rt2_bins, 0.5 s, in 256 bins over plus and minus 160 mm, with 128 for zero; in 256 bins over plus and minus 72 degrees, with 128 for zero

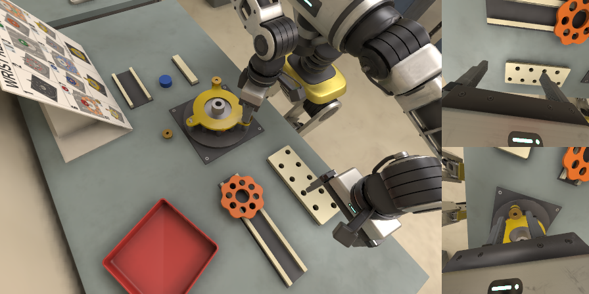R 291 133 116, 1 0 -100, 80 60 0, 43. L 269 435 116, 0 0 -100, 0 -100 0, 110. Base. Camera 547 384 566, -27 -37 -89, -89 45 8

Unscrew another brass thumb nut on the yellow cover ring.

0 128 128 108 129 129 120 155 128 128 128 128 128 128 0 128 128 128
